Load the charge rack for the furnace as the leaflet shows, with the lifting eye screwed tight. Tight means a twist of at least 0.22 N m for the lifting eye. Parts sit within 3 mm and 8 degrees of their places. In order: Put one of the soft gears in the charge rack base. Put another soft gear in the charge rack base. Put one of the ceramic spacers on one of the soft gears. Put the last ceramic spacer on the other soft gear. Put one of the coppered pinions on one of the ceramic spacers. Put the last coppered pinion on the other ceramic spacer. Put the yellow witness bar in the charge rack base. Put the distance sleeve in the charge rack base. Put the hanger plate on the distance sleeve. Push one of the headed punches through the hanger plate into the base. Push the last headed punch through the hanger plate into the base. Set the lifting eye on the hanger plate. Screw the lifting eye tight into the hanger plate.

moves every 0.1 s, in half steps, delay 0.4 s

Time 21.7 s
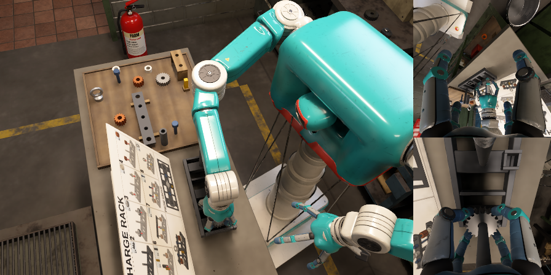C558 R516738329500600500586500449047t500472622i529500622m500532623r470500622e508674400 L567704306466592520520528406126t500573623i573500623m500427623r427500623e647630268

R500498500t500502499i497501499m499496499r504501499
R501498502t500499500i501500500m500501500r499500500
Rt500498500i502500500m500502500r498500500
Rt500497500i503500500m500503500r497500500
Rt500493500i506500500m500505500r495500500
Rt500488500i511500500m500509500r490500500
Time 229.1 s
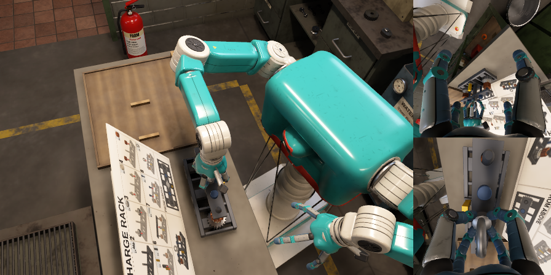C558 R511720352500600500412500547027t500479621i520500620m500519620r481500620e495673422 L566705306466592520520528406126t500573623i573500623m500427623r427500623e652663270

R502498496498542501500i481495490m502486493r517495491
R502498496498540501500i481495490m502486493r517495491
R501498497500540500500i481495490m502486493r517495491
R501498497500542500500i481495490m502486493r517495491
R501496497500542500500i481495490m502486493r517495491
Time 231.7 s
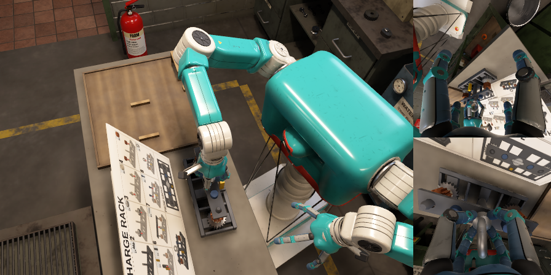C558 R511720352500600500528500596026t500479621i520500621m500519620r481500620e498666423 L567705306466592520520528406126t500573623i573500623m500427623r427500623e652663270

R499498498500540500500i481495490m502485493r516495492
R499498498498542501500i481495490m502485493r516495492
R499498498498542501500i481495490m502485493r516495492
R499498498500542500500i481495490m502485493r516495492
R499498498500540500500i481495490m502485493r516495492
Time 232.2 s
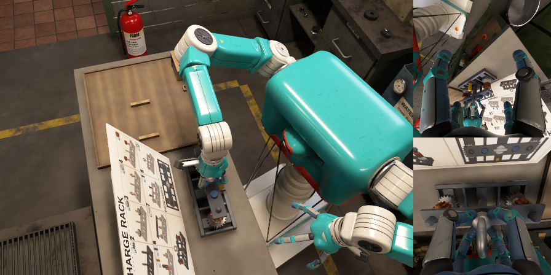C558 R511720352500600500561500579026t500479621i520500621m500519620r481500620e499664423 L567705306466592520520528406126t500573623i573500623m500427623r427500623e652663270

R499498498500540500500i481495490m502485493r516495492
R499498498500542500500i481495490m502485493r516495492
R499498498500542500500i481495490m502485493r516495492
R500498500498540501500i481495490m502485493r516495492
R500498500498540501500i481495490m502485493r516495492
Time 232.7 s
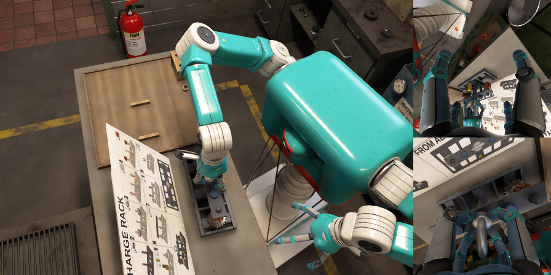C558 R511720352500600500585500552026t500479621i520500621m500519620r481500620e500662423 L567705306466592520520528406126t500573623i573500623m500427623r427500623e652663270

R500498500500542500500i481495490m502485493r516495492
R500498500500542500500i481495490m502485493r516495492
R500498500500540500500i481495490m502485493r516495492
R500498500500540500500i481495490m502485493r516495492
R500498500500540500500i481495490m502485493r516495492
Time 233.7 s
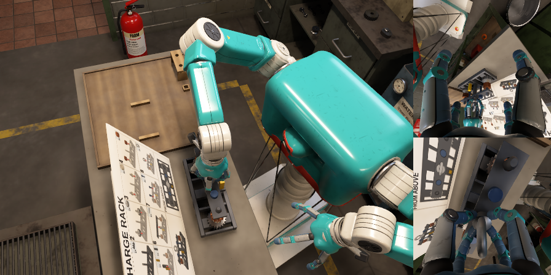C558 R511721351500600500599500483026t500479621i520500621m500519620r481500620e503658423 L567705306466592520520528406126t500573623i573500623m500427623r427500623e652663270

R501498502500540500500i481495490m502485493r516495492
R501498502500538500500i481495490m502485493r516495492
R501498502500538500500i481495490m502485493r516495492
R501498502500540500500i481495490m502485493r516495492
R501498502500538500500i481495490m502485493r516495492
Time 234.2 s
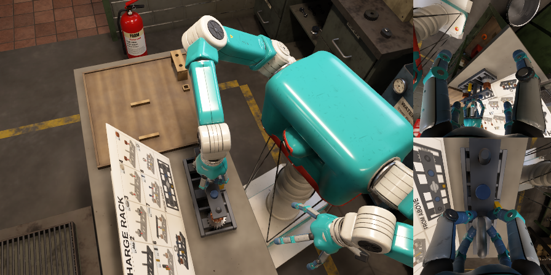C558 R511721351500600500584500445026t500479621i520500621m500519620r481500620e505656423 L566705306466592520520528406126t500573623i573500623m500427623r427500623e652663270

R501498502500532500500i481495490m502485493r516495492
R501498502500524500500i481495490m502485493r516495492
R501498502500518500500i481495490m502485493r516495492
R503498501500512500500i481495490m502485493r516495492
Ri481495490m502485493r516495492
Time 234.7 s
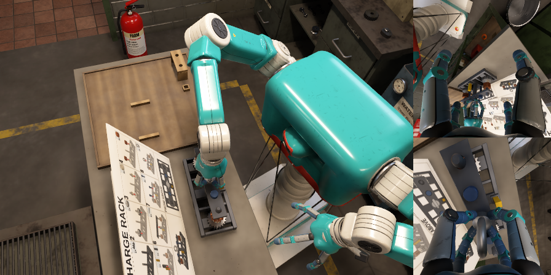C558 R511721351500600500561500420026t500479621i520500621m500519620r481500620e507654422 L567705306466592520520528406126t500573623i573500623m500427623r427500623e652663270

Ri481495490m502485493r516495492
Ri481495490m502486493r516495492
Ri481495490m502486493r516495492
R501496502t500507497i490498496m501492497r508498497
Rt500499500i499500500m500499500r501500500
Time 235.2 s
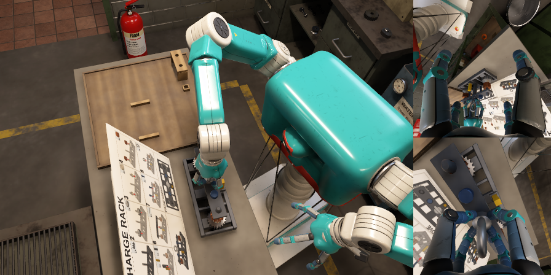C558 R511721351500600500552500415026t500479621i520500621m500519620r481500620e508653422 L566705306466592520520528406126t500573623i573500623m500427623r427500623e652663270

R501494502t500498500i501500500m500501500r499500500
R502488503t500498500i502500500m500503500r498500500
R502482503500492500500t500500499i500500499m500500499r500500499
R502480503498480501500t500499500i501500500m500501500r499500500
R503484501498464501500t500489501i512500501m500513501r487500501
R503492501500446500500t500486502i516500502m500517502r483500502
R503496501501426502500t500487502i514500502r485500502
R502496499500408500500i509500501m500509501
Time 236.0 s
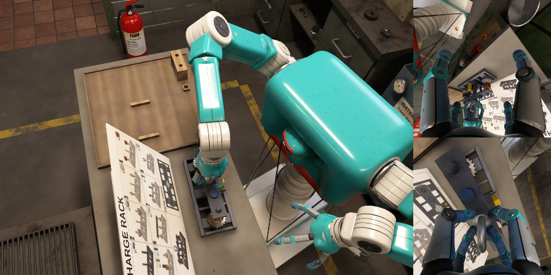C558 R511719352500600500556500417031t500477621i522500621m500521621r478500621e508653423 L566705306466592520520528406126t500573623i573500623m500427623r427500623e652663270

R501496502500398500500m500505501r496500501
R500496500500394500500t500498500
R500496500500392500500
R502496499500392500500r499500500
R500496500500394500500
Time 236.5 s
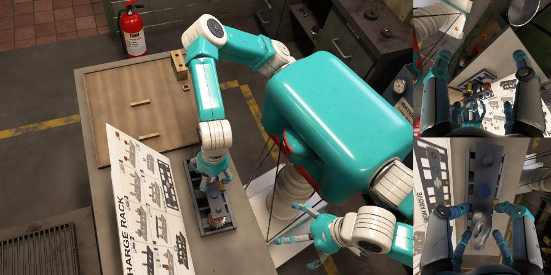C558 R511717352500600500597500477063t500462623i538500623m500538623r462500623e504657423 L567705306466592520520528406126t500573623i573500623m500427623r427500623e652663270

R503496501500394500500e490518499
R503498501500392500500
R503498501500392500500
R500498500500392500500
R498496501498392501500
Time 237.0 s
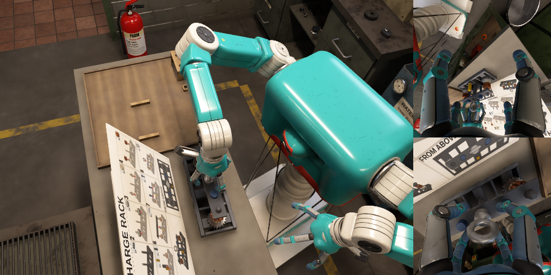C558 R511717351500600500573500569066t500460623i539500623m500539623r461500623e500664423 L566705306466592520520528406126t500573623i573500623m500427623r427500623e652663270

R501496502500392500500
R501496502500392500500e493514500
R503496501500392500500
R501496502500394500500
R501496502500392500500
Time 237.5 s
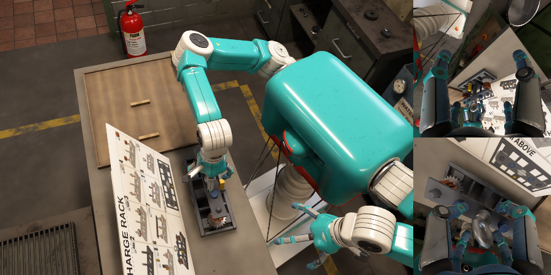C558 R511717352500600500482500598066t500460623i539500623m500539623r460500623e496670422 L566705306466592520520528406126t500573623i573500623m500427623r427500623e652663270

R501496502500392500500
R503496501500392500500
R503496501500394500500
R500496500500394500500
R500496500500392500500
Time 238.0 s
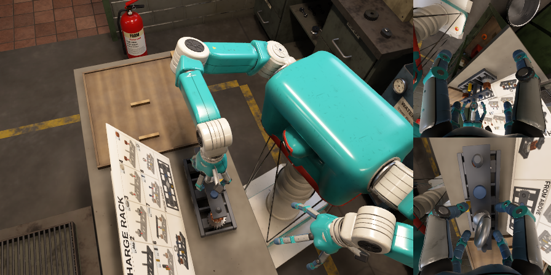C558 R511717352500600500408500538066t500460623i539500623m500539623r460500623e495675421 L566705306466592520520528406126t500573623i573500623m500427623r427500623e652663270

R502496499500392500500
R502496499500392500500e500506496
R501496502500402500500e504488502
R502496503500418500500
R502500503500436500500t500502500i497500500m500497500r503500500
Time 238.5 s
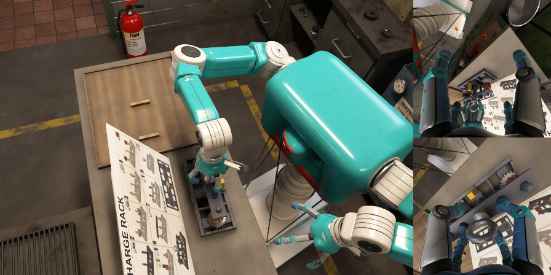C558 R511717351500600500417500444066t500460623i539500623m500539623r460500623e493680420 L566705306466592520520528406126t500573623i573500623m500427623r427500623e652663270

R501506502500452500500t500508499i488500498m500488498r512500498
R501512502500472500500t500505500i495500500m500495500r505500500
R503512501500488500500t500505500i497500500m500496500r504500500
R503508501t500504501i498500501m500497501r503500501
Rt500501500i499500500m500499500r501500500
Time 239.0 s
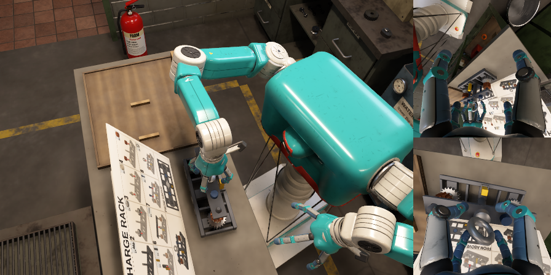C558 R511718352501600500469500405064t500461623i538500623m500538623r462500623e493679420 L566705306466592520520528406126t500573623i573500623m500427623r427500623e652664270

R500500500t500506499i491500499m500491498r509500498
Rt500502500i498500500m500498500r502500500
Rt500506498i494500498m500493498r507500498
R503496501t500499501i502500501m500502501r498500501
hold
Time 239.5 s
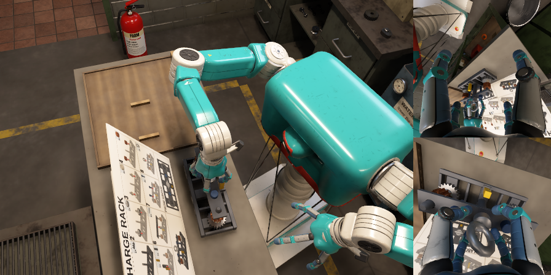C558 R511721351501600500478500402048t500469623i530500623m500530623r470500623e493682420 L566705306466592520520528406126t500573623i573500623m500427623r427500623e652664270

Rt500498501
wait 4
R498496501t500502499i497500499m500497499r503500499
Rt500507498i491500497m500491497r509500497
R498496501t500505500i495500500m500495500r505500500
Ri497500501
Rt500502501i498500501m500499501r502500501
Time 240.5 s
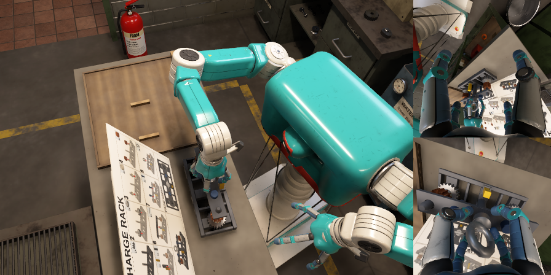C558 R511721351501600500478500403045t500471623i529500623m500529623r471500623e493682420 L566705306466592520520528406126t500573623i573500623m500427623r427500623e652664270

Rt500504501i496500501m500497501r503500501
Rt500504500i495500500m500496500r504500500
Rt500499500i501500500m500496500r504500500
Rt500499499i501500499m500495500r505500500
Rt500502499i498500499m500499500r501500500
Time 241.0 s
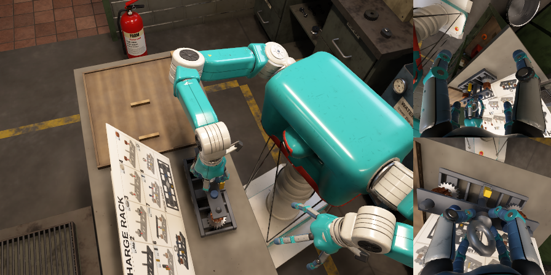C558 R510721351501600500478500403034t500477623i523500623m500523623r477500623e493682420 L566705306466592520520528406126t500573623i573500623m500427623r427500623e652664270

Rt500509497i489500496m500492496r508500496
Rt500513495i482500493m500486493r514500493
Rt500513495i482500492m500484492r516500492
Rm500485493
R500496500500502500500i482500492
R500496500500510500500m500485492
R501498502500518500500t500513494i481500491m500484492r516500492
R501498502498528501500
R501500502501538502500t500514494i480500491
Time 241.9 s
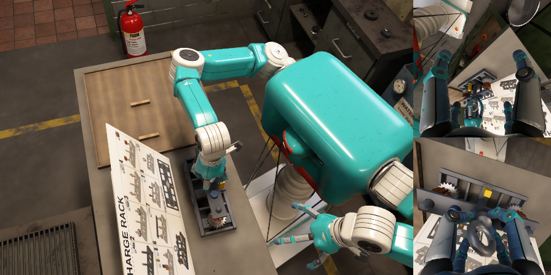C558 R510721351501600500478500403027t500479623i521500623m500519622r481500622e493682420 L566705306466592520520528406126t500573623i573500623m500427623r427500623e652664270

R502500499500546500500m500483492r517500492
R502500499500554500500t500515493i478500490m500482491r518500491
R500500500500556500500t500517492i477500488m500480489r520500489
R502498499500556500500
R502498499498558501500
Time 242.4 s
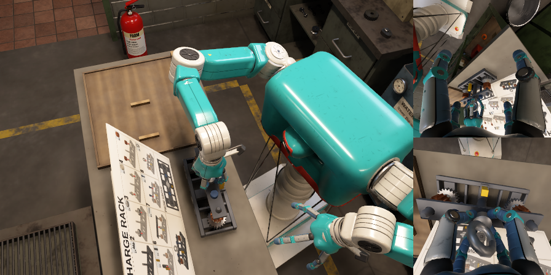C558 R510721351500600501455501411026t500479623i521500623m500518622r481500622e493681420 L567705306466592520520528406126t500573623i573500623m500427623r427500623e652664270

R502500499498558501500
R502500499500558500500
R502498499500556500500
R501498497500556500500
R501500497500556500500
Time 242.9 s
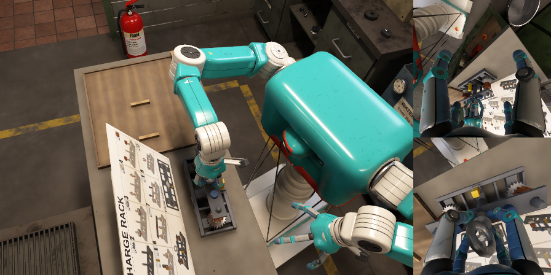C558 R510721352501600500420501441026t500479623i521500623m500518622r482500622e493679421 L566705306466592520520528406126t500573623i573500623m500427623r427500623e652664270

R501498497500558500500
R501498497498558501500
R501500497498558501500i477501488m499481490r520501489
R501500497500556500500
R500498496500558500500
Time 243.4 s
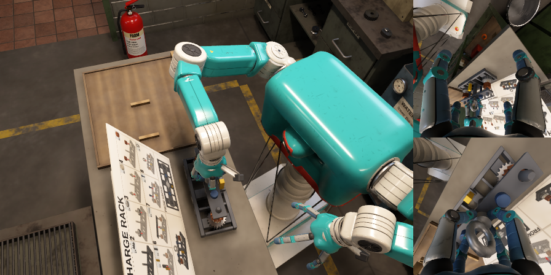C558 R510721352501600500401501488026t500479623i521500623m500518622r481500622e493678421 L567705306466592520520528406126t500573623i573500623m500427623r427500623e652664270

R500498496501558502500i477501488m499481490r520501489
R500500496501558502500t500517491i478501488m499481490r521501489
R500500496498556501500i478501489m498481490r521501489
R498498497498556501500i478501489m498480490r520501490
R498498497500558500500i478501489m498480490r520501490
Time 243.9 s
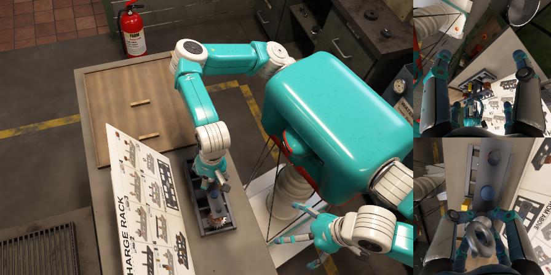C558 R510721352501600500411501545026t500479623i520500622m500518622r481500622e494675422 L567705306466592520520528406126t500573623i573500623m500427623r427500623e652664270

R498500497500558500500i478501489m498480490r521501489
R498500497498558501500i478501488m498480489r522501488
R498500497498556501500i478501488m498480489r522501488
R498500497500558500500i478501488m498480489r522501488
R496498498500558500500i478502488m497480489r521502488
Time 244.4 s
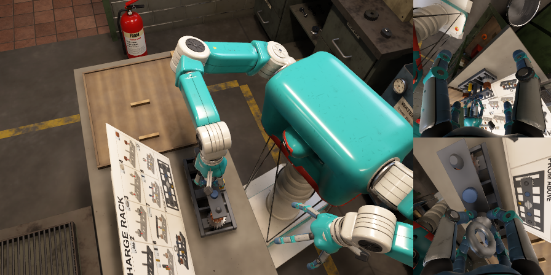C558 R511721352500600500445500584026t500479622i520500622m500519622r481500623e495673422 L567705306466592520520528406126t500573623i573500623m500427623r427500623e652664270

R496500498500558500500i478502488m497480489r521502488
R496500498498558501500i478502488m497479489r521502488
R496498498498558501500i478502488m497479489r521502489
R496500498500558500500i478502488m497480489r521502489
R496500498500556500500i478502488m497480489r521502489
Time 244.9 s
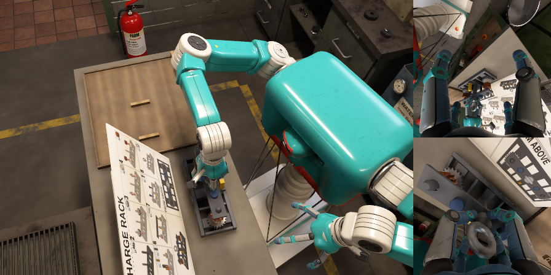C558 R511721352500600500494500600026t500480622i520500622m500519622r481500622e496670423 L567705306466592520520528406126t500573623i573500623m500427623r427500623e652664270

R496500498501558502500i478502488m497480489r521502489
R496500498501558502500i478502488m497479489r521502489
R496498498500558500500i478502488m497479489r521502489
R495500499498558501500t499516492i478502488m497479489r521502489
R496500498498556501500i478503488m496479489r521503489
